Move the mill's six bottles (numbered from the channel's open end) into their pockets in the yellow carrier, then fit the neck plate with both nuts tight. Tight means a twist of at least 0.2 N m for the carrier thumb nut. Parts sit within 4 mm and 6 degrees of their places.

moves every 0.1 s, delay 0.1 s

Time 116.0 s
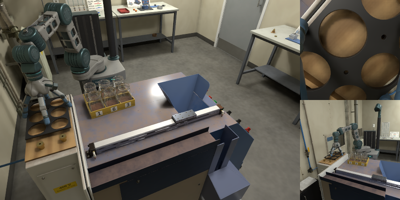C538 R383647418505599489409500459161t500405657i606500651m500594658r394500652e391563493

Ri495500503r504500502
Ri494500503
R500500500
R500498500
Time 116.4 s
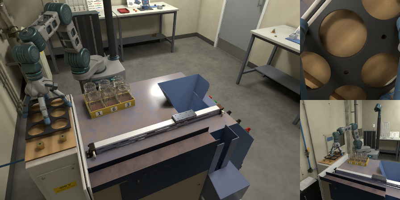C538 R383647418505599489409500459161t500405657i599500655m500594658r397500653e391563493

R500497500r504500502
R500496500
R500496500
R500496499
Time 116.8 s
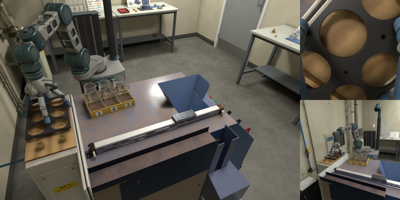C538 R383646418505599489409500459161t500406657i598500656m500594658r398500654e391563494

R500496499
R500496500
R500494501496500498500
R499493501493500497500
